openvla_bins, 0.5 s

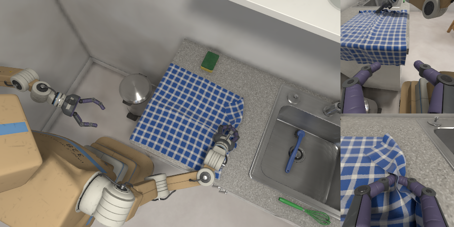R 288 70 1063, 49 -48 73, 82 55 -18, 1, tips 0 -11 144, 0 6 142. L -312 11 982, 82 40 41, -31 91 -28, 65, tips 0 41 146, 0 -41 146. Camera 1956, 1 -29 -96

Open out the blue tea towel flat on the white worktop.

128 127 127 128 128 128 0 128 135 126 128 119 125 128 128 128 128 128 128 132 128 128 128 128 128 128
